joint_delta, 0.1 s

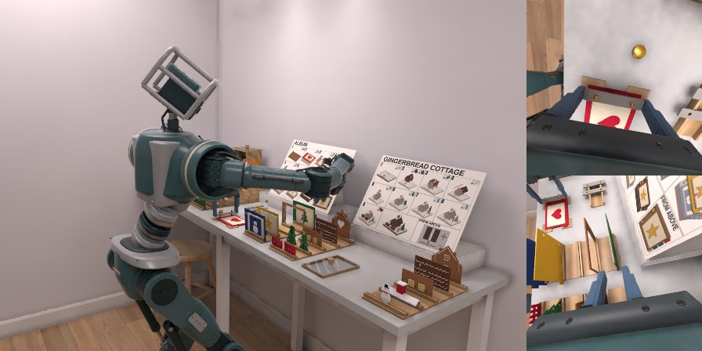R joints 82 39 -79 70 -67 72 -62, 587 -148 149, 7 60 -79, 100 -5 6, 28. L joints 104 54 -125 115 -93 65 145, 403 250 28, 1 0 -100, 100 -6 1, 100. Torso joints 352. Base. Camera -619 -1310 574, 61 77 -20, 79 -61 3

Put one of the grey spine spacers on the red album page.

L494498498497495495502495 B500500500
